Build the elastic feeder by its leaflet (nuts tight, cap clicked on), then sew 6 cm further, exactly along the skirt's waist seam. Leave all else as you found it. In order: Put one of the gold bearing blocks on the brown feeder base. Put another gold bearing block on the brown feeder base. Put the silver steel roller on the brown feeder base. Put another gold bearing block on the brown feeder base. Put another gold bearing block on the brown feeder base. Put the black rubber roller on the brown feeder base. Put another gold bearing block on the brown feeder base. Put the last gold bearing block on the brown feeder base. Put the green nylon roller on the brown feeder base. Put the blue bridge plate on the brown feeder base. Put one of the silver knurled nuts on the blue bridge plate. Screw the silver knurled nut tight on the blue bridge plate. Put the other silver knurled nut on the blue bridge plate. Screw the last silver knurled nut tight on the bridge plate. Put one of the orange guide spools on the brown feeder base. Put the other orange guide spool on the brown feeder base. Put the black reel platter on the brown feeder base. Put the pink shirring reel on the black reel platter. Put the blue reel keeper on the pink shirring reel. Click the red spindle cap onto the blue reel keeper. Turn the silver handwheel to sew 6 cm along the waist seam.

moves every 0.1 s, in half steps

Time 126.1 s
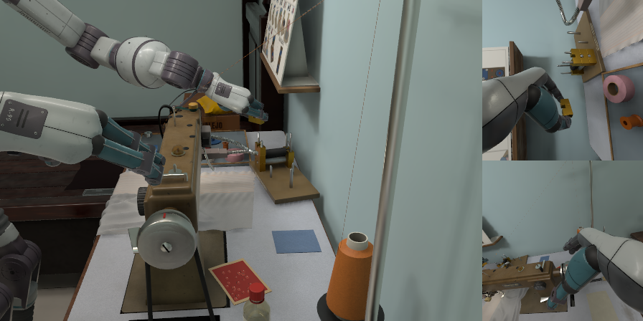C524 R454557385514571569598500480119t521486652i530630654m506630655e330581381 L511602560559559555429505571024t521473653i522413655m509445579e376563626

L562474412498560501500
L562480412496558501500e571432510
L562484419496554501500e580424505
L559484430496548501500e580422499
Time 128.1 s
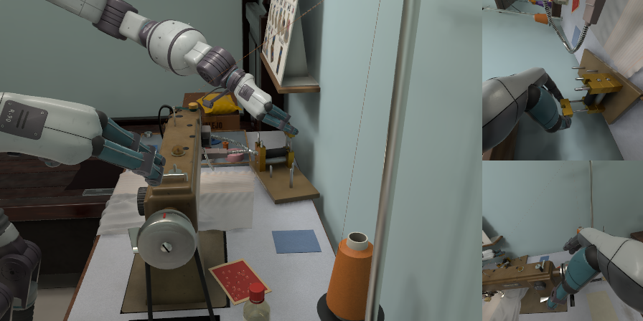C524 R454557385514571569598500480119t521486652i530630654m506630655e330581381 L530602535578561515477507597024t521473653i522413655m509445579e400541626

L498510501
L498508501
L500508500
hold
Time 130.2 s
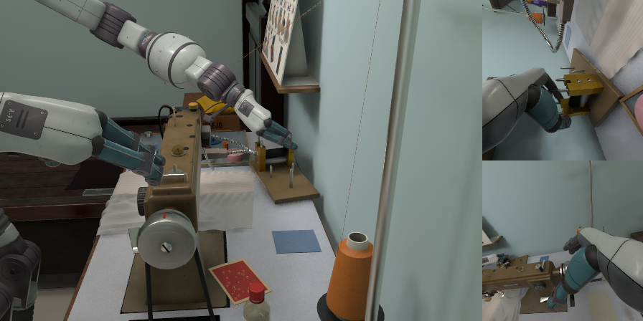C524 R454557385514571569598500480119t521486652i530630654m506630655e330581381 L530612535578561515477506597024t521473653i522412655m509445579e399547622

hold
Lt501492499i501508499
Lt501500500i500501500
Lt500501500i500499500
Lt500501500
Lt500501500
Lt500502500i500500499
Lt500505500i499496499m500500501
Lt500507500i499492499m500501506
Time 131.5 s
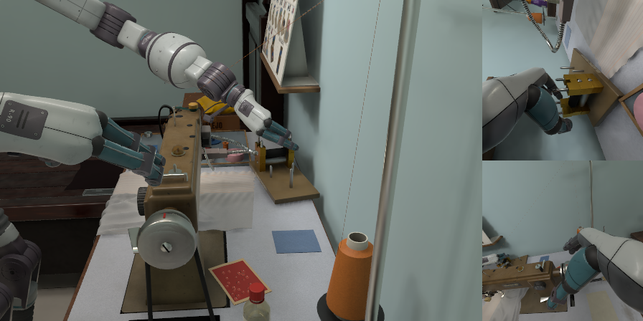C524 R454558385514571569598500480119t521486652i530630654m506630655e330581381 L529612535578561515477506597036t521480653i521403654m509446589e399547623

L475458494501494502500i500501500
L453448490499492503500
L427450490497482505500
L404460496497464509500
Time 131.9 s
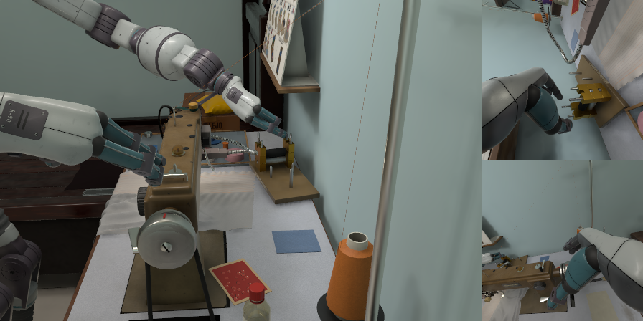C524 R454557385514571569598500480119t521486652i530630654m506630655e330581382 L519602534575563520469507595035t521480653i521404654m509446593e392550627

L392474506494450513500t500497500i500503500e430568494
L394484516491440511500t500495500i500505500e435568482
L396498524489434512500e439570470
L395512526489432512500t500496500i501504500e441570461
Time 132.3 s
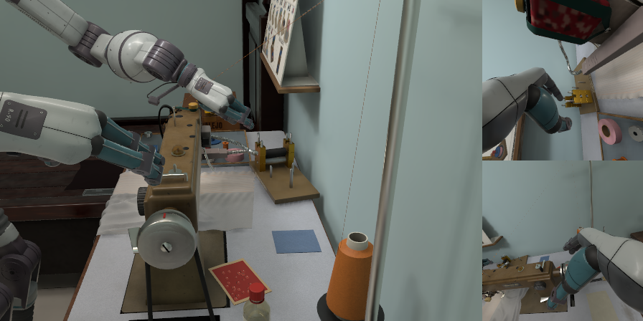C524 R454557385514571569598500480119t521486652i530630654m506630655e330581382 L495599538555572542433508574029t521476653i522408654m509446593e378564624

L396524530489434510500t500497500i501504500e442568458
L397534532488434508500t500501500i500501500e437564457
L397546534487434506500t500496499i500504499m500500499e433562457
L400546535487436504500t500499500i500501500m499500500e430554460
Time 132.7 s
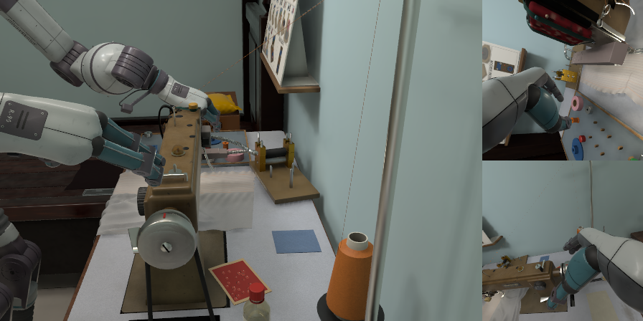C524 R454557385514571569598500480119t521486652i530630654m506630655e330581382 L471606546527581553406509533026t521474653i522411654m509446593e363577617

L400552535489442504500t500498500i500501500e426546468
L403548532490450501500t501494499i501506499m500500498e424536475
L416542528492460501500t500500501i500499500m500500501e434526484
L439536520496474499500t500498500i500502500m500500501
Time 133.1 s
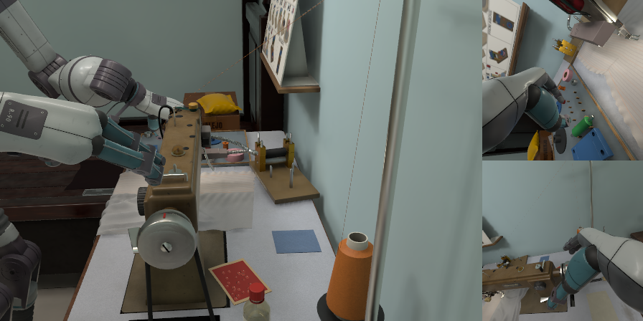C524 R454557385514571569598500480119t521486652i530630654m506630655e330581382 L450616553506586550401510496019t522470653i523415654m508446591e347584613

L466526511500486500500t499502501i499497501
L489512504
hold
hold
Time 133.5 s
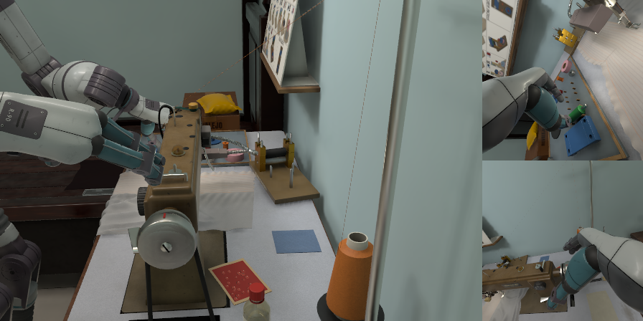C524 R454557385514571569598500480119t521486652i530630654m506630655e330581381 L446619555503586550401510490023t521472654i522412655m508446593e343586612

hold
hold
L499514503
L499526504
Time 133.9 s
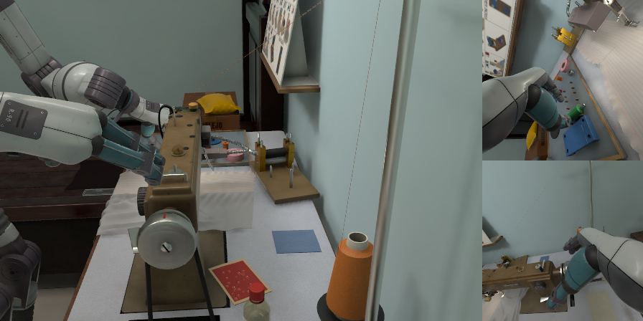C524 R454557385514571569598500480119t521486652i530630654m506630655e330581381 L445621555503586550401510490023t521472654i522412655m508446593e343586612

L497526503
L496518501
L489512499
L485508499t502503500
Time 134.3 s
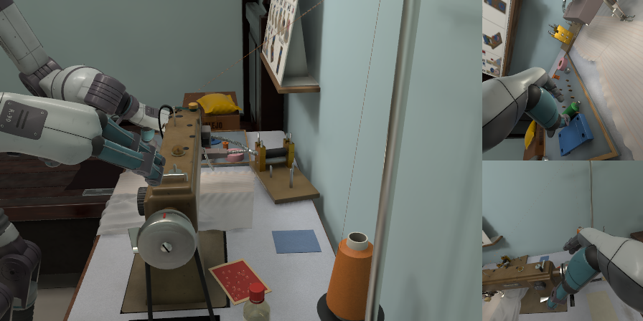C524 R454558385514571569598500480119t521486652i530630654m506630655e330581381 L444624555503586550401509490019t520468653i522412655m508446593e341586612

L483508499t502505500
L485504499t502500500i500502500
L491502499t500496500i500505500
L496502499i501505500
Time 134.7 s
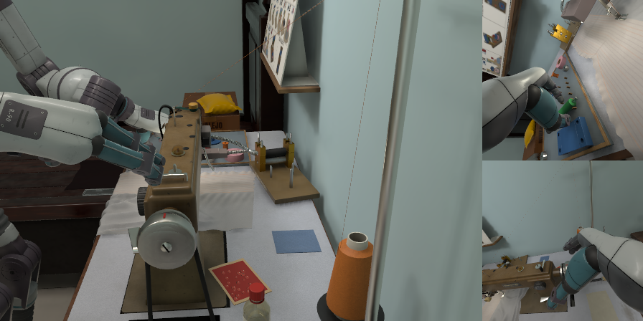C524 R454557385514571569598500480119t521486652i530630654m506630655e330581381 L442625555503586550401510490018t522468653i522415655m508446593e339586612

Lt500496500i501505500
Lt500500501i500501500
Lt500497499i500504499m500500499
Lt499500500i500501500m500500501
L500502500t500499500m500500501
L500510500t501494499i501505499m500500498
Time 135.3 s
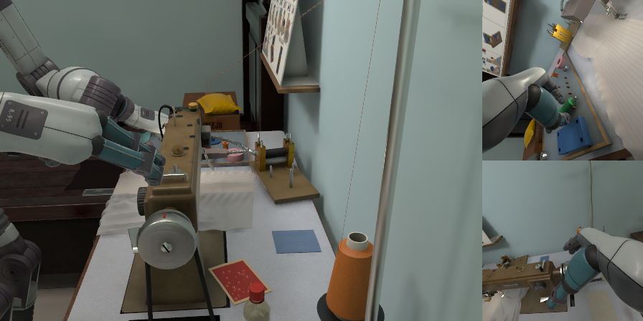C524 R454557385514571569598500480119t521486652i530630654m506630655e330581381 L442625555503586550401510490013t521466653i523418655m508446593e338586612

L500516500t500499500i500501500m500500499
L500512500t500498500i500502500
L501508502t501495499i500505499m500500498
Lt502490498i501511497m500500496
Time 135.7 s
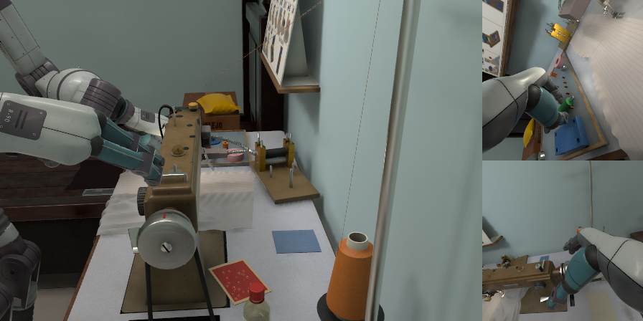C524 R454558385514571569598500480119t521486652i530630654m506630655e329581382 L441627555503586550401509490009t519462652i523421655m508446591e338586612

Lt503487497i502513496
Lt503488497i502513496m500500496
L501504502m500500496
Lm500500496
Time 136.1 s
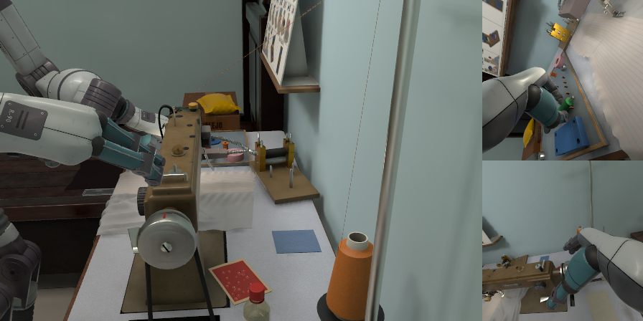C524 R454558385514571569598500480119t521486652i530630654m506630655e329581382 L442627555503586550401509489005t519459652i524423654m509446586e338586612

Lt503489497m500500496
Lm500500496
hold
L500500500m500499497
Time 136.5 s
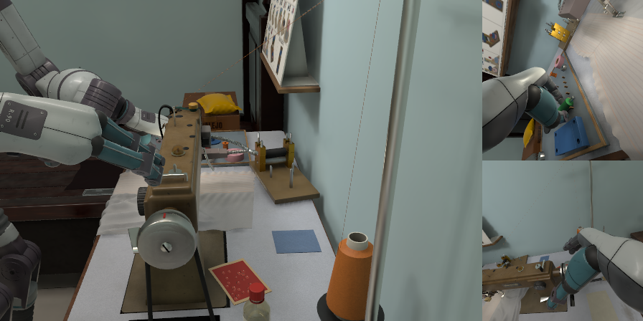C524 R454557385514571569598500480119t521486652i530630654m506630655e330581382 L442627555503586550401509490005t519459652i524423654m509445581e338586612

hold
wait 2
Lt503490497i502511497
Lt501496499i501504499
Lt500501500i500499500
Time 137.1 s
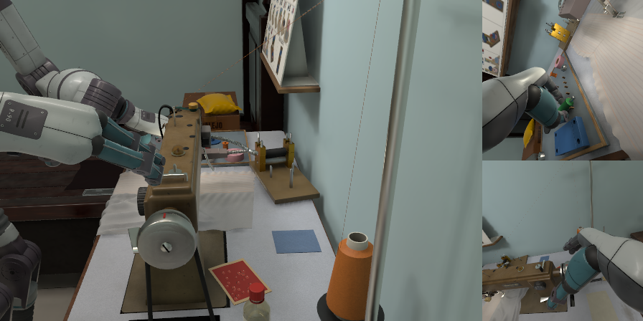C524 R454557385514571569598500480119t521486652i530630654m506630655e330581381 L442627555503586550401510490006t520460652i524422654m509445579e338586612

hold
Lt500501500
Lt500501500i499499500
Lt500501500
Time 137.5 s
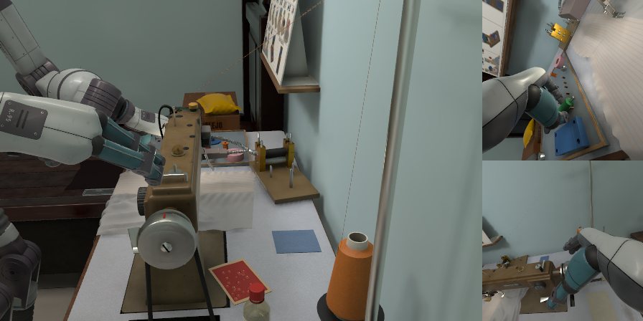C524 R454557385514571569598500480119t521486652i530630654m506630655e330581381 L442627555503586550401510490008t519461652i523421654m509445579e338586612

hold
hold
L501504502t500501500
L501506502t502502502i500499501m500501514
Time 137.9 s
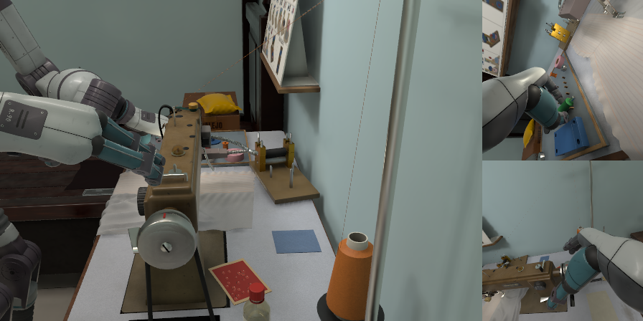C524 R454557385514571569598500480119t521486652i530630654m506630655e330581381 L442627555503586550401510490009t519462652i523420654m509445580e338586612

L501506502500498500500t502499502i500502501
Lt502498501i500503500
L499506503t503502501i501506500
Lt503498499i501504499
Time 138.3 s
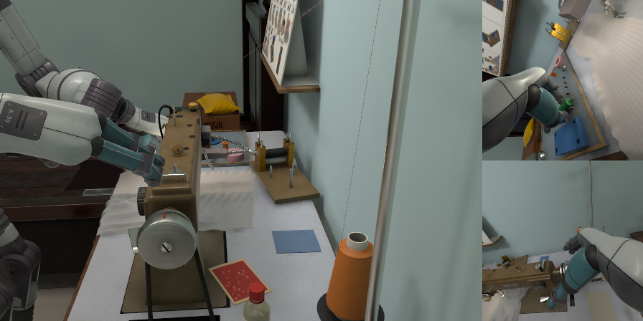C524 R454558385514571569598500480119t521486652i530630654m506630655e329581382 L442627555503586550401510489006t519461653i523422655m509446593e338587611

Lt503492498i501509498m500500497
Lt504486496i502513495m500501496
L501504502t504484496i502515495m500501496
L501494502m500500496
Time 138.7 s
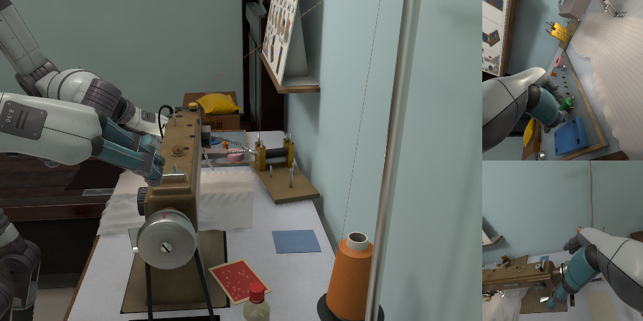C524 R454558385514571569598500480119t521486652i530630654m506630655e330581382 L442627555502586550401509489004t519459653i524423655m509446589e338587611

L504478499m500500496
L513456487t503488497i502512497m500500496
L526440477500502500500t501493498i501507498m500500496
L549432469500514500500t501494499i501506499m500500496e558494491
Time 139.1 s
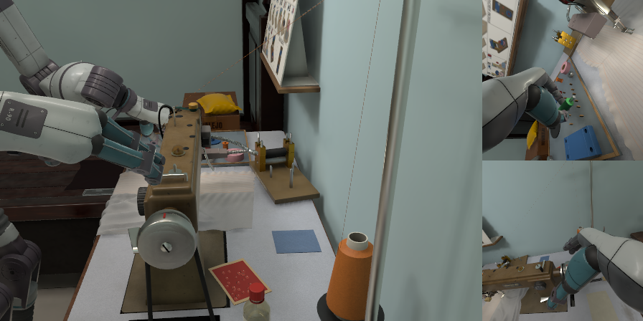C524 R454557385514571569598500480119t521486652i530630654m506630655e330581381 L446617551504586550401510491005t520460653i524423655m509446583e342587609

L570428469500528500500m500500496e571482506
L586430474500542500500t501493498i501507498m500499497e572466527
L594436477500556500500t501491497i501509497m500499498e570452546
L599440480498564501500t501489497i501510497m500499498e566440560
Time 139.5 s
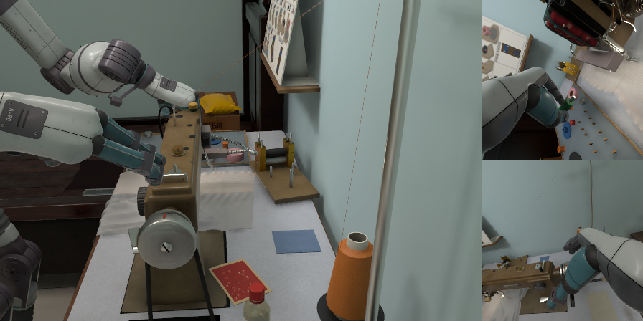C524 R454557385514571569598500480119t521486652i530630654m506630655e330581381 L466602545521586547404509526005t520460653i524423655m509445580e358581614

L601450481496568501500t502488497i502511497e563432563
L607458479496568499500t502487496i502513496e566426558
L609470474496566499500t502485496i502514496e568426547
L610482470496566499500
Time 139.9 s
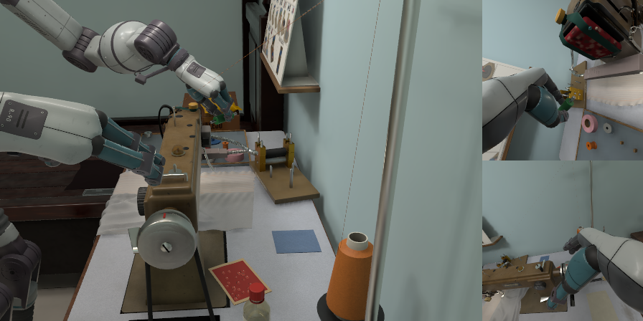C524 R454557385514571569598500480119t521486652i530630654m506630655e329581382 L489594539540586532427508568005t520459653i524423655m509445578e374566625

L612490469496564499500t502486496
L609504474496558501500
L603514481496552499500
L585530491496538499500
